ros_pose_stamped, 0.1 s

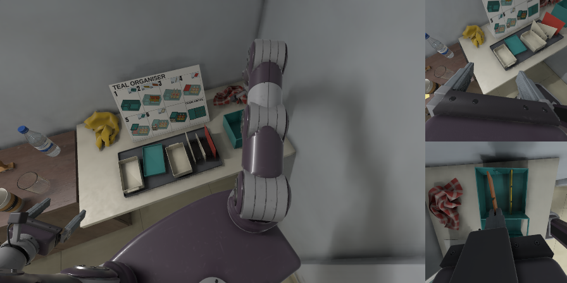R 458 -530 168, 2 -28 -96, -100 3 -2, 2. L 335 272 304, 66 -42 -63, -69 -67 -27, 94. Base. Head -30 59. Camera 1 -35 920, 44 -26 -86, -50 -87 0
right_pose: {position: {x: 0.4575, y: -0.5299, z: 0.1676}, orientation: {x: 0.688, y: -0.712, z: 0.106, w: 0.092}}
right_gripper: {position: 0.0022}
left_pose: {position: {x: 0.3349, y: 0.2723, z: 0.3043}, orientation: {x: 0.807, y: -0.404, z: 0.429, w: 0.046}}
left_gripper: {position: 0.0940}
base: {forward: 0.0000, left: 0.0000, turn_left: 0.000}
head: {pan: -0.524, tilt: 1.031}

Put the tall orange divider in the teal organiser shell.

right_pose: {position: {x: 0.4597, y: -0.5513, z: 0.1653}, orientation: {x: 0.647, y: -0.748, z: 0.103, w: 0.110}}
right_gripper: {position: 0.0002}
left_pose: {position: {x: 0.3349, y: 0.2724, z: 0.3042}, orientation: {x: 0.807, y: -0.403, z: 0.429, w: 0.046}}
base: {forward: -0.0001, left: 0.0000, turn_left: 0.000}
